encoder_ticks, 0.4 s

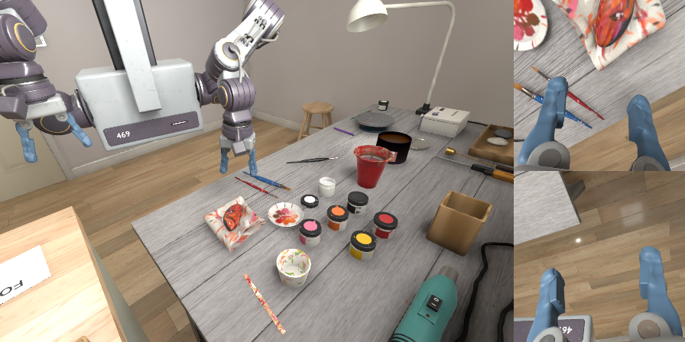R joints 162 30 54 115 73 -57 -28, 301 -180 240, 0 0 -100, 20 -98 0, 72. L joints 140 24 48 110 54 -39 -45, 363 145 119, -4 -6 -100, -60 -80 7, 58. Torso joints 404. Base. Camera 838 -31 419, -77 36 -52, 46 89 -6
3894,2388,2665,3360,2874,1404,1733,72,3641,2316,2594,3300,2659,1604,1541,58,404,0,0,2048

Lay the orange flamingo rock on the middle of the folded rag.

3895,2387,2664,3358,2875,1403,1732,72,3778,2472,2574,3472,2729,1580,1517,58,404,0,0,2048
